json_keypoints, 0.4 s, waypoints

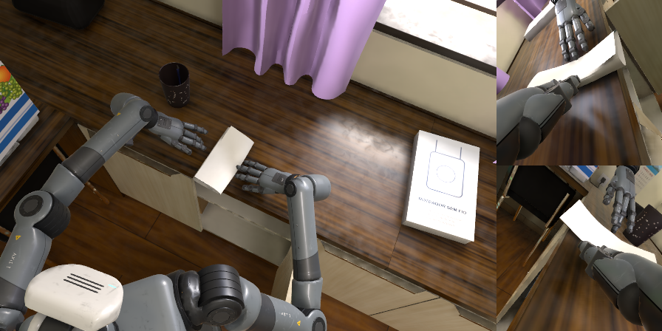R 353 -460 732, 13 9 -99, 77 62 16, 29, tips 58 103 74, 33 143 96, 6 155 99, -22 144 97. L 575 -232 783, 9 -3 -100, 38 93 0, 17, tips 58 -103 74, 33 -143 96, 6 -130 121, -22 -144 97. Camera -48 -201 1883, 39 -19 -90, -33 -94 5
{"right": {"points": [337.1, -471.3, 850.4, 333.9, -475.8, 728.0, 371.7, -445.0, 735.9], "thumb": [58.1, 103.1, 73.9], "index": [33.3, 142.8, 96.5], "middle": [5.6, 155.0, 98.7], "ring": [-21.9, 144.2, 96.9]}, "left": {"points": [564.6, -227.9, 902.8, 582.1, -214.8, 783.4, 568.3, -248.9, 783.3], "thumb": [57.9, -103.2, 74.2], "index": [33.3, -142.9, 96.2], "middle": [5.6, -130.2, 120.8], "ring": [-21.8, -143.9, 97.3]}}

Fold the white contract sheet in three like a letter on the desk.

{"right": {"points": [339.5, -470.5, 857.6, 335.6, -474.7, 735.7, 369.3, -447.4, 741.5], "thumb": [57.7, 102.8, 74.0], "index": [33.5, 142.2, 97.6], "middle": [5.6, 144.0, 110.8], "ring": [-22.0, 143.6, 97.8]}, "left": {"points": [565.2, -229.0, 902.2, 584.6, -210.6, 782.9, 567.0, -253.9, 782.6], "thumb": [58.2, -103.0, 73.5], "index": [33.6, -142.5, 96.1], "middle": [5.6, -151.4, 103.2], "ring": [-22.0, -144.0, 97.2]}}
